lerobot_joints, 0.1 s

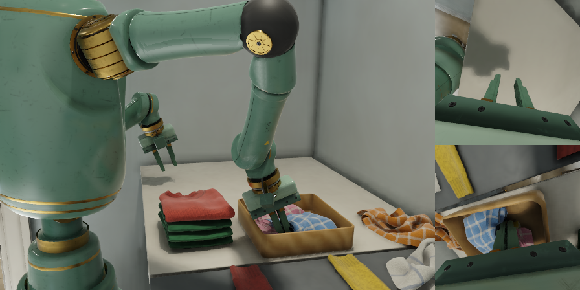R joints -58 114 10 122 42 -49 40, 363 -422 826, 33 -16 -93, -81 45 -37, 3. L joints 9 6 -37 128 48 -139 -19, 360 92 862, 35 -2 -94, 89 -30 34, 30. Torso joints 345. Base. Camera -233 -977 1222, 58 78 -24, 81 -59 1
{"right_j1.pos": -58.2, "right_j2.pos": 114.1, "right_j3.pos": 10.3, "right_j4.pos": 122.0, "right_j5.pos": 41.8, "right_j6.pos": -49.1, "right_j7.pos": 39.6, "right_grip.pos": 2, "left_j1.pos": 8.6, "left_j2.pos": 6.5, "left_j3.pos": -36.9, "left_j4.pos": 128.0, "left_j5.pos": 47.7, "left_j6.pos": -139.3, "left_j7.pos": -18.8, "left_grip.pos": 28, "t1.pos": 344.9, "forward.pos": 0.0, "left.pos": 0.0, "turn_left.pos": 0.0}

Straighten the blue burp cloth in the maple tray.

{"right_j1.pos": -58.8, "right_j2.pos": 114.1, "right_j3.pos": 10.6, "right_j4.pos": 122.2, "right_j5.pos": 41.5, "right_j6.pos": -49.4, "right_j7.pos": 40.1, "right_grip.pos": 4, "left_j1.pos": 8.6, "left_j2.pos": 6.4, "left_j3.pos": -36.9, "left_j4.pos": 127.9, "left_j5.pos": 47.8, "left_j6.pos": -139.3, "left_j7.pos": -18.8, "left_grip.pos": 28, "t1.pos": 344.9, "forward.pos": 0.1, "left.pos": 0.1, "turn_left.pos": 0.0}
